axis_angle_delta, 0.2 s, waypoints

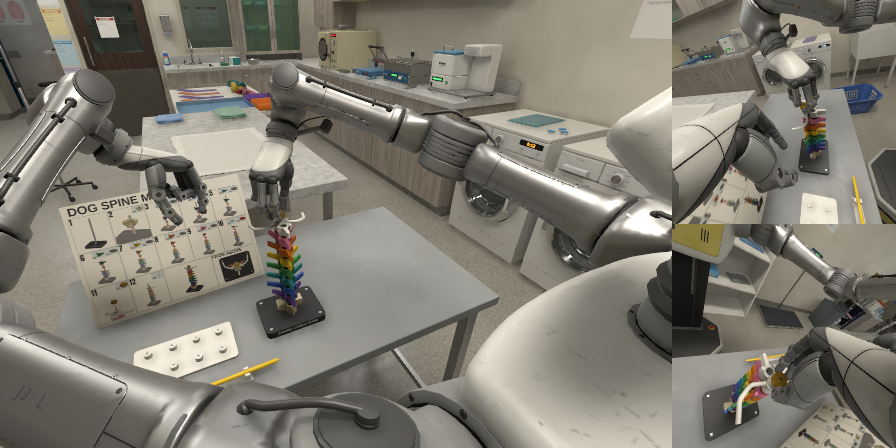R 641 125 1052, 1 2 -100, -69 72 1, 20, tips 16 33 135, 26 70 137, 7 68 136, -11 43 72. L 648 296 1086, -30 -17 -94, -50 87 0, 21, tips 14 -24 134, 17 -76 136, 7 -47 80, -11 -43 71. Base. Camera 20 287 1394, 77 -37 -51, -43 -90 0

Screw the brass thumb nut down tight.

right position: -0.1 0.0 -0.1; rotation: -0.09 0.04 1.00 7.7; gripper: 0.3; thumb: 0.2 1.3 -0.4; index: -0.2 -0.8 -0.3; middle: 0.0 -0.3 -0.2; ring: 0.0 0.0 -0.2
left position: 0.0 0.0 0.0; gripper: 2.1; thumb: 0.0 0.0 0.0; index: 0.0 0.0 0.0; middle: 0.0 0.0 0.0; ring: 0.0 0.0 0.0
base: 0.0 0.0 0.0
